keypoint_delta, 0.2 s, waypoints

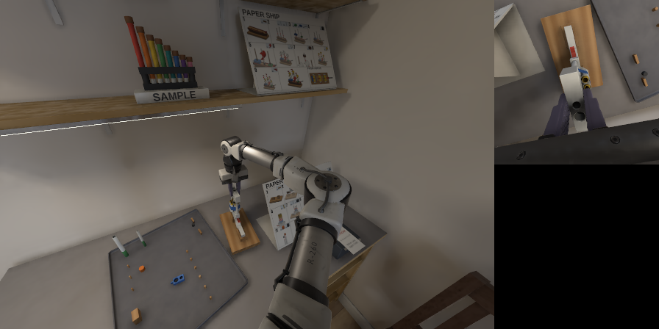R -55 485 557, 1 100 -1, -93 0 -37, 21. Base. Head 0 31. Camera 697, 0 52 85, 100 0 0

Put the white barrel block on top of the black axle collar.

R500503499495500499506500503 B499500500 E501499
